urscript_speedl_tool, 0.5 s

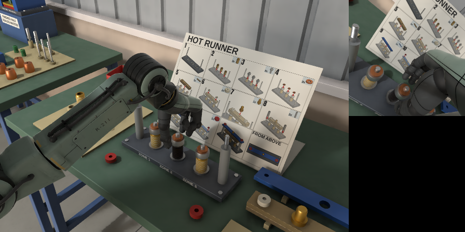R 5 504 658, 0 100 0, 63 0 77, 54, tips 20 19 149, 31 92 150, 8 92 150, -13 48 80. Base. Camera 597, 0 56 83, 100 1 0

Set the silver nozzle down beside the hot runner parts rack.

speedl(in_tool([0.001, -0.001, 0.019, 0.00, 0.00, 0.02]), a=5)
rq_move(195)
set_thumb([-0.001, 0.017, 0.000])
set_index([0.000, -0.023, 0.000])
set_middle([0.000, -0.018, 0.000])
set_ring([0.000, 0.000, 0.000])
set_base([0.000, 0.000, 0.000])
